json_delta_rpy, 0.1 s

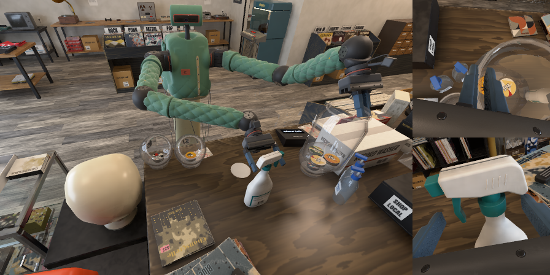R 1119 64 208, 95 -1 -30, -1 -100 0, 104. L 1146 349 398, 66 -8 -75, -18 -98 -5, 10. Camera 1498 -295 717, -74 23 -63, 29 96 1

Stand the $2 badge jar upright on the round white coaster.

{"right": {"position": {"x": -17.2, "y": 0.3, "z": 8.1}, "rotation": {"roll": 0.2, "pitch": 0.3, "yaw": 0.0}, "grip": 0.92}, "left": {"position": {"x": -0.6, "y": 0.0, "z": 0.4}, "grip": 0.00}}
